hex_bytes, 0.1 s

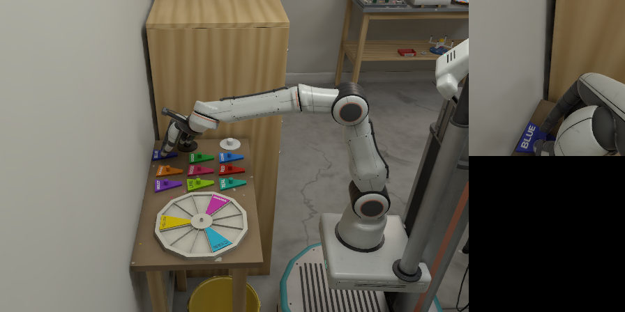R -242 850 1220, -51 86 -4, -9 0 100, 0, tips 22 51 176, 23 83 177, 9 61 102, -14 57 91, -30 56 82. Camera 881, 0 58 81, 100 0 0

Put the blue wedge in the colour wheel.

8327D978182B7FF7B6FFF7FF8117F77FE7F38008018027E68017FF7EC8038077EA
